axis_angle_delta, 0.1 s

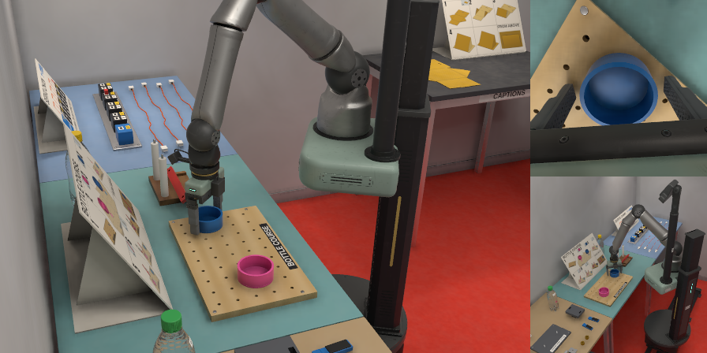R 342 338 755, 0 0 -100, -26 -97 0, 102. Base. Camera -13 1596 1546, 15 -88 -46, -98 -17 1

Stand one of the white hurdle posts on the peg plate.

position: 0.0 0.0 0.9; rotation: 0.78 -0.22 0.59 0.1
base: 0.0 0.0 0.0
